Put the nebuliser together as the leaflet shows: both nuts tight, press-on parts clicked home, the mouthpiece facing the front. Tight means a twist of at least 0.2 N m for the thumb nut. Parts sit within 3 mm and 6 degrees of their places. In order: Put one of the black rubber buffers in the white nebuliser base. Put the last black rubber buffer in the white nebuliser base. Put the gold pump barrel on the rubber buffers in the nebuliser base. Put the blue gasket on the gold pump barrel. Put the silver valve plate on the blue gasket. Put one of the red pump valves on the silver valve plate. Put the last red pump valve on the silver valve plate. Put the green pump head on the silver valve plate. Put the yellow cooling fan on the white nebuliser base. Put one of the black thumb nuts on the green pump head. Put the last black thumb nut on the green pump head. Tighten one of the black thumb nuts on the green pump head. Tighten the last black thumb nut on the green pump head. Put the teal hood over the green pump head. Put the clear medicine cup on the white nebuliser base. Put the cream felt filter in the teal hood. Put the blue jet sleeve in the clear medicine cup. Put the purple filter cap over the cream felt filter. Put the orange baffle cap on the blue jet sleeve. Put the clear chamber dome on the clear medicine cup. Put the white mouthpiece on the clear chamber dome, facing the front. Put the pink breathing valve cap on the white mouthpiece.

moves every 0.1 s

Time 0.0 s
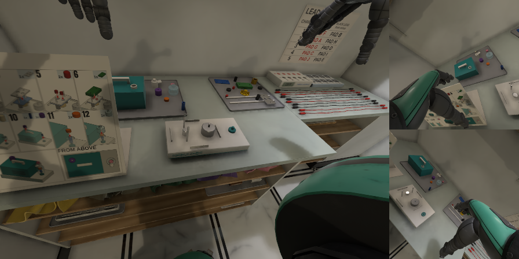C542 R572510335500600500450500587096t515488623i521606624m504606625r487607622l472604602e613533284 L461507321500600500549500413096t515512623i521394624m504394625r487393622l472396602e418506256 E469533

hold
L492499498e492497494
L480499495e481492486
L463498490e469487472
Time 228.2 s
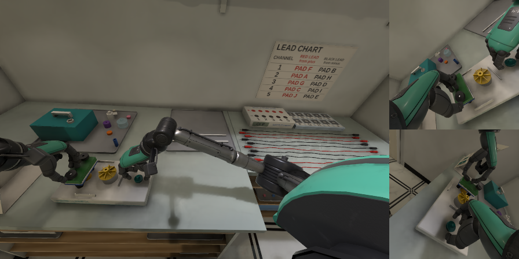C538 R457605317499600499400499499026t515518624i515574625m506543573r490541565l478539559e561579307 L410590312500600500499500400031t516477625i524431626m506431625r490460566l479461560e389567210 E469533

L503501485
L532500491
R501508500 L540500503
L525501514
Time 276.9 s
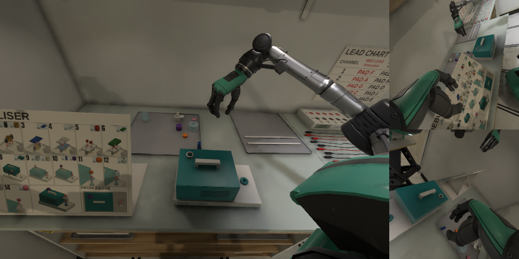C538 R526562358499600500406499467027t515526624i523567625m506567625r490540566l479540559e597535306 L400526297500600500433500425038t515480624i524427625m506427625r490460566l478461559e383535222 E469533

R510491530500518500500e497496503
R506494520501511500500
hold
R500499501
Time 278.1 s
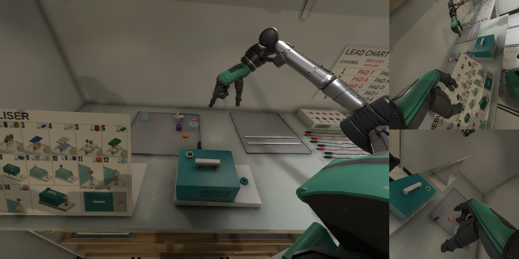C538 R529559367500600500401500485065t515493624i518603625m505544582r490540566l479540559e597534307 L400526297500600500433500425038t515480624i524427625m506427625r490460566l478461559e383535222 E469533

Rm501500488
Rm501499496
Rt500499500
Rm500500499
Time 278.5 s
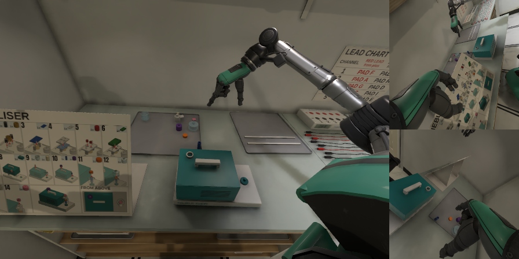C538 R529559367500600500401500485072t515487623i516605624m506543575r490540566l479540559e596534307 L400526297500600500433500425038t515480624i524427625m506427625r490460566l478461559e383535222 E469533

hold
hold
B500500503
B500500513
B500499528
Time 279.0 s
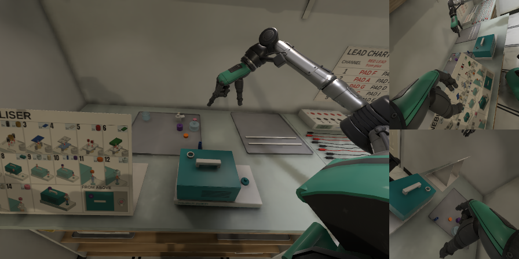C538 R529559367499600500401500485072t515488623i516605624m506544574r490540566l479540559e596534307 L400526297500600499433500425038t515480624i524427625m506427625r490460566l478461559e383535222 E469533

B500499543
B500499555
B500499565
B499498572
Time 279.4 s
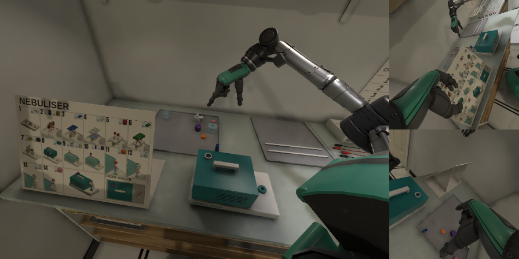C538 R529559367499600500401500485072t515488623i516605624m506544574r490540566l479540559e596534307 L400526297500600499433500425038t515480624i524427625m506427625r490460566l478461559e383535222 E469533

B499498576
B500498577
B500498575
B500499568
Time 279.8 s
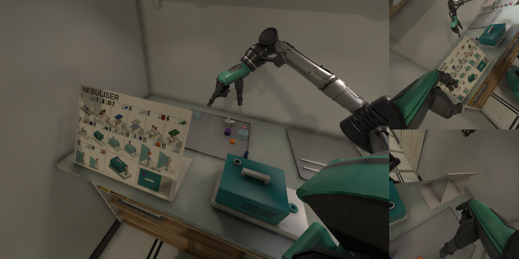C538 R529559367500600500401500485072t515488623i516605624m506544574r490540566l479540559e596534307 L400526297500600500433500425038t515480624i524427625m506427625r490460566l478461559e383535222 E469533

B500499559
B500499547
B499499534
B500500518
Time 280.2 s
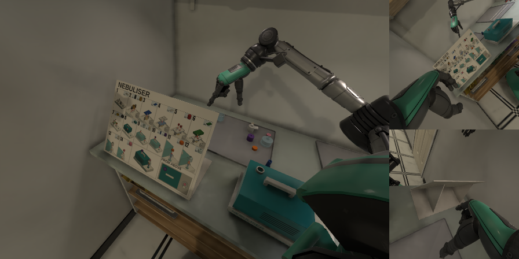C538 R529559367500600500401500485072t515488623i516605624m506544574r490540566l479540559e597534307 L400526297501600500433500425038t515480624i524427625m506427625r490460566l478461559e383535222 E469533

hold
hold
hold
hold
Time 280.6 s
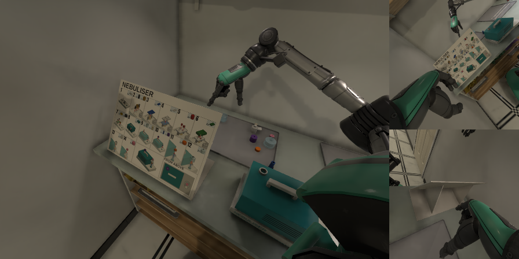C538 R529559367500600500401500485072t515488623i516605624m506544574r490540566l479540559e597534307 L400526297500600500433500425038t515480624i524427625m506427625r490460566l478461559e383535222 E469533

R501501501500501500500
R503507510500505500500t500506501i499494501
R507515521500511500500t500511501i499489501
R510522531500519500500t500511501i500489501
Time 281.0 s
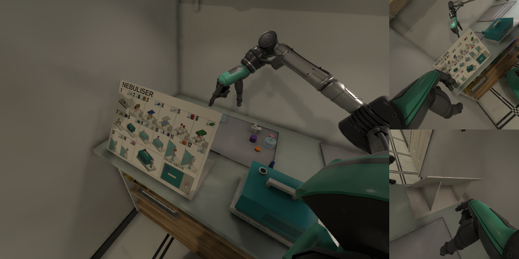C538 R530562372500600500400500492063t515493624i515599625m506544574r490540566l479540559e596534308 L400526297500600500433500425038t515480624i524427625m506427625r490460566l478461559e383535222 E469533

R512526537500526500500t500513500i500488500
R512526537500530500500t500513500i500487500
R512525534500531500500t500502500i500498500
R511523532501531500500t500509500i500491500m500500499r500500499
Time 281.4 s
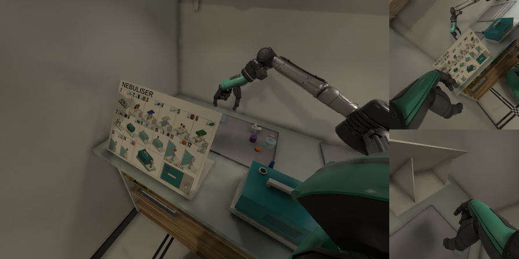C538 R535573386500600499405500531043t515507624i515585625m506544574r490540566l479540559e596536308 L400526297500600500433500425038t515480624i524427625m506427625r490460566l478461559e383535222 E469533

R511522531501531500500t500503500i500497500m501500500r500500501
R510521531501532500500m500499500r500500501
R510522532501532500500t500503500i500496500m500499500r500500501
R510523533501531500500t500511499i501488499m500500497r500500497l500500498
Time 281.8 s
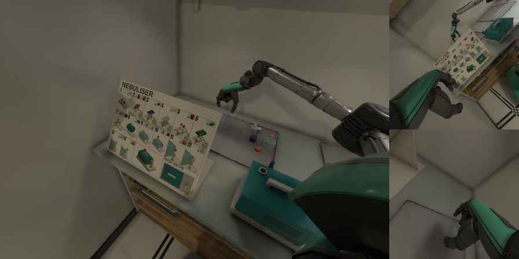C538 R539582399500600499427500569037t515511624i515581625m506543574r490540567l479540559e595538309 L400526297500600500433500425038t515480624i524427625m506427625r490460566l478461559e383535222 E469533

R511524534501531500500t500501500i500499500m500501500r500500499l500499500
R512527535501530500500i500504500
R511529534501528500500m500500502r500500501e479507514
R508527525501520499500l500500501
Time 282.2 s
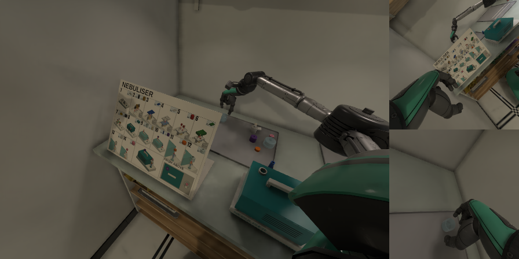C538 R544594413499600499461501592035t515513624i515580625m506544574r490540565l479539559e588542313 L400526297500600500433500425038t515480624i524427625m506427625r490460566l478461559e383535222 E469533

R504520515501513499500
R502512507
R501505502
R500501500501501500500
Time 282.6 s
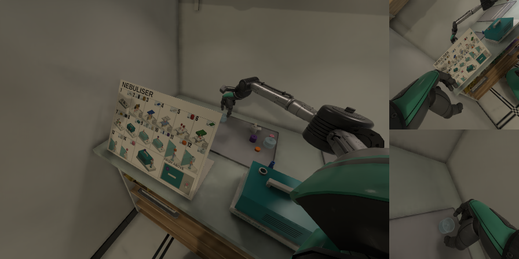C538 R545600417500600499472500596036t515512624i515581625m506544575r490540566l479539560e584544315 L400526297500600500433500425038t515480624i524427625m506427625r490460566l478461559e383535222 E469533

hold
hold
R499507502
R498514504
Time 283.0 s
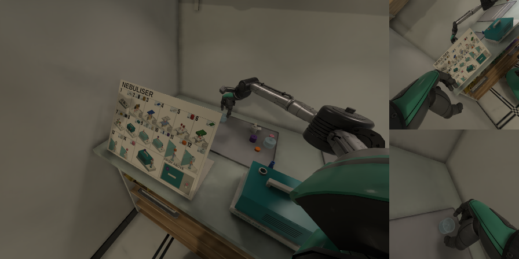C538 R545601417499600500472500596036t515512624i515581625m506544575r490540566l479539560e584544315 L400526297500600500433500425038t515480624i524427625m506427625r490460566l478461559e383535222 E469533

R498516503
R500513502
R500508501
hold
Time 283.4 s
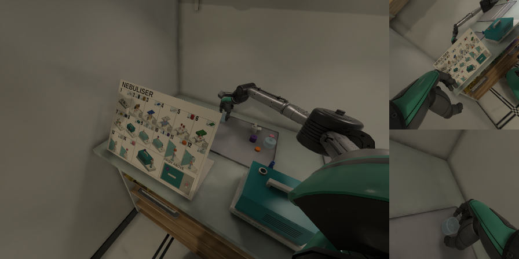C538 R545606418499600500472500596036t515512624i515581625m506544575r490540566l479539560e581546316 L400526297500600500433500425038t515480624i524427625m506427625r490460566l478461559e383535222 E469533

R500500499
R500500499
hold
R500500500
hold
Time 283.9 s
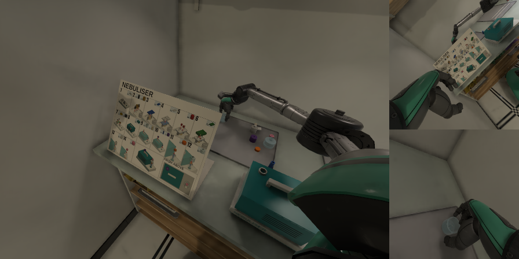C538 R545607418499600500472500596036t515512624i515581625m506544575r490540566l479539560e581546316 L400526297500600500433500425038t515480624i524427625m506427625r490460566l478461559e383535222 E469533

hold
Rt500506500i500495500
hold
Ri500495500
Rt500504500i500495500
Rt500504500i500495500
Ri500496500
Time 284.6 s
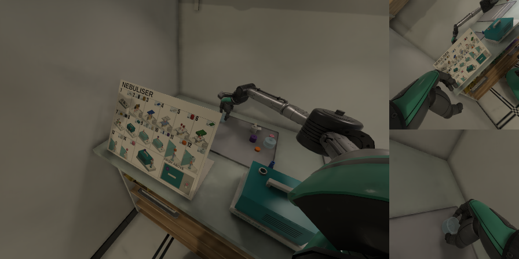C538 R545607418499600500472500596025t515519625i515574625m506543574r490540566l479539560e581546316 L400526297500600500433500425038t515480624i524427625m506427625r490460566l478461559e383535222 E469533

Rt500504500i500501500
Rt500504499i500496499m500500499
Rt500509498i501490498m500500497r500500498l501501498
Rt501512497i502484497r500500497
Rm500500497l501500497
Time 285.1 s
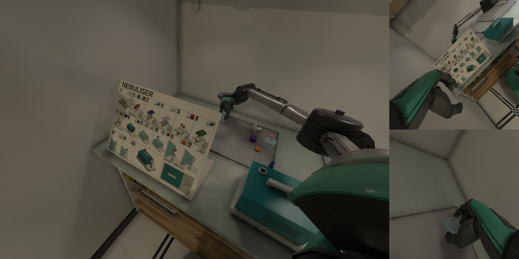C538 R545607418499600500472500596022t515521624i515572625m506544572r490540564l479540558e581546316 L400526297500600500433500425038t515480624i524427625m506427625r490460566l478461559e383535222 E469533

Rt501514497m500500497r500500497l500500497
Rm500500497r500500497
Rm500500497r500500497l500500498
Rm500500497r500500497l500501498
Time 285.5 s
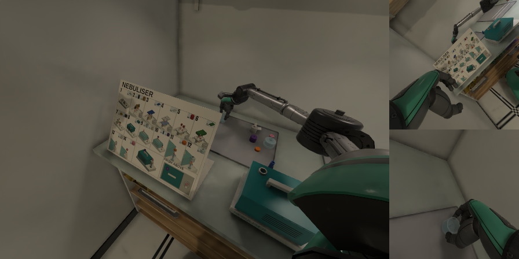C538 R545607418499600500472500596022t515521624i516572625m506544569r490540561l479540555e581546316 L400526297500600500433500425038t515480624i524427625m506427625r490460566l478461559e383535222 E469533

R500493500
R500481500m500500497r500501497l500501498
R500468499
R501458499500500499500m500500497l500501498
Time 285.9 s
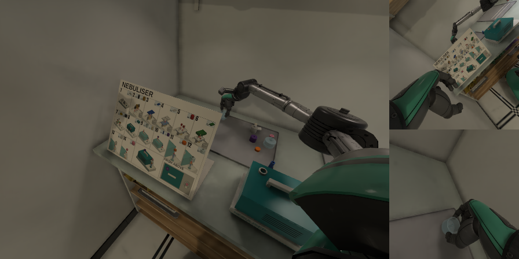C538 R545600418499600500473500596022t515521624i516572625m506544565r491541558l479541553e583544316 L400526297500600499433500425038t515480624i524427625m506427625r490460566l478461559e383535222 E469533

R500458499m500501498r499501499
R500467499
R500481499
R500492500r500502499
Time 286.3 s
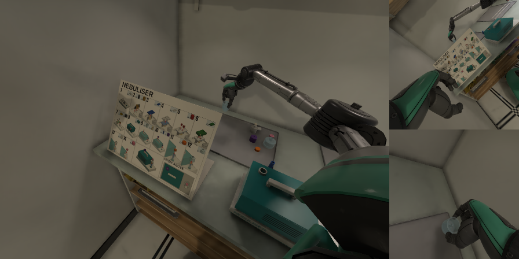C538 R545587418500600500472500596023t515521624i516572625m506545563r490541557l478542552e584540316 L400526297500600500433500425038t515480624i524427625m506427625r490460566l478461559e383535222 E469533

hold
hold
hold
B499500498
B496501490
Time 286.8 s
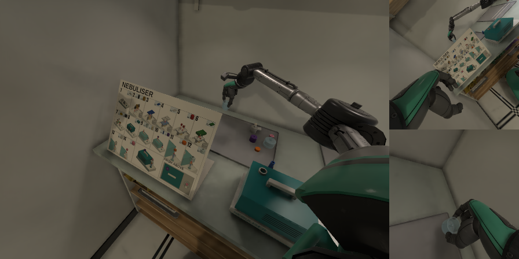C538 R545586418500600500472500596023t515521624i516572625m506545563r490543556l478542551e583540316 L400526297500600500433500425038t515480624i524427625m506427625r490460566l478461559e383535222 E469533

B492503478
B488504466
B484506455
B480507445
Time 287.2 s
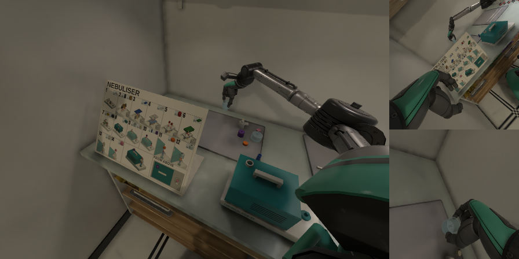C538 R545586418501600500472500596023t515521624i516572625m506545563r490543556l478542551e584540316 L400526297500600499433500425038t515480624i524427625m506427625r490460566l478461559e383535222 E469533

B476509436
B474509429
B472511423
B471511419
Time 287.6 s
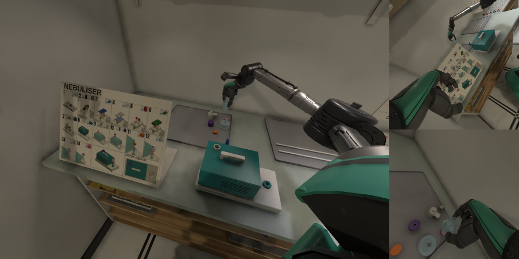C538 R545586418500600500472500596023t515521624i516572625m506545563r490543556l478542551e583540316 L400526297500600499433500425038t515480624i524427625m506427625r490460566l478461559e383535222 E469533

B470512417
B471511417
B471511419
Rt502514498 B473510423
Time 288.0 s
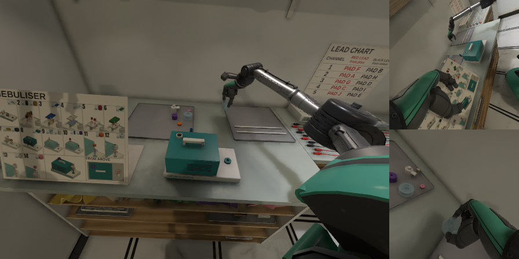C538 R545586418500600500472500596023t515521624i516572625m506545563r490543556l478542551e583540316 L400526297500600499433500425038t515480624i524427625m506427625r490460566l478461559e383535222 E469533

B474510429
B477509436
R499499500 B480507445
B484506455
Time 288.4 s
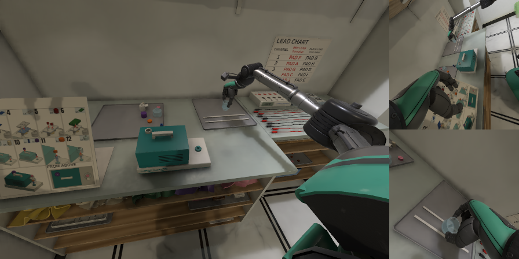C537 R545586418500600500472500596023t516521624i516572625m506545563r490543556l478542551e583540317 L400526297500600500433500425038t515480624i524427625m506427625r490460566l478461559e383535223 E469533

B487504466
B492503477
B496501489
hold
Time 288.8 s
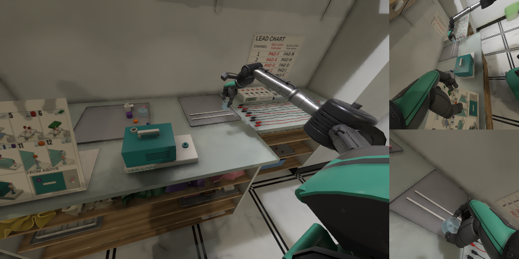C538 R545586418500600500472500596023t516521624i516572625m506545563r490543556l478542551e583540316 L400526297500600500433500425038t515480624i524427625m506427625r490460566l478461559e383535223 E469533

hold
hold
hold
hold
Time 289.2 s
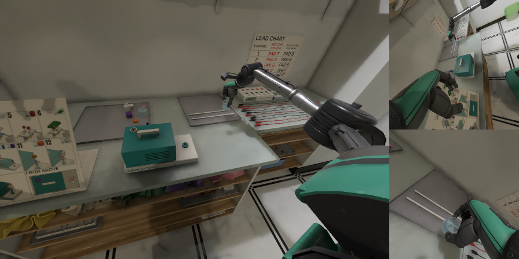C538 R545586418500600500472500596023t516521624i516572625m506545563r490543556l478542551e583540316 L400526297500600500433500425038t515480624i524427625m506427625r490460566l478461559e383535222 E469533

R492496490500498500500
R482493478500496500500
R470494464500493500500
R461497454500491500500
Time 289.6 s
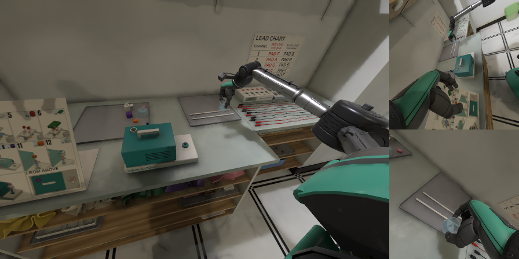C538 R538584410500600501467500594023t516521624i516572625m506545563r490543556l478542551e588540313 L400526297500600499433500425038t515480624i524427625m506427625r490460566l478461559e383535222 E469533

R456500448500487500500
R455500446499485500500
R455501446499484500500
R454501446499484501500
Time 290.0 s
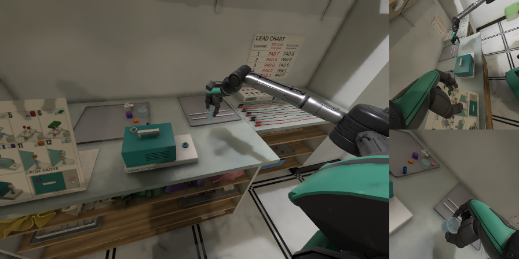C538 R520584388500600501450499586023t516521624i516572625m506545563r490543556l478542551e594539309 L400526297500600499433500425038t515480624i524427625m506427625r490460566l478461559e383535222 E469533

R454501447499484501500
R455501447499485501500e499499501
R457505450499488500500
R462511456499490500500
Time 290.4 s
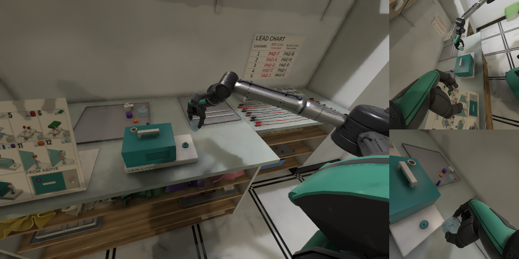C538 R502585367499600501433499574023t516521624i516572625m506545563r490543556l478542551e594539309 L400526297500600500433500425038t515480624i524427625m506427625r490460566l478461559e383535222 E469533

R475518471
R489519487499497501500
R497514497
R500506500500499500500
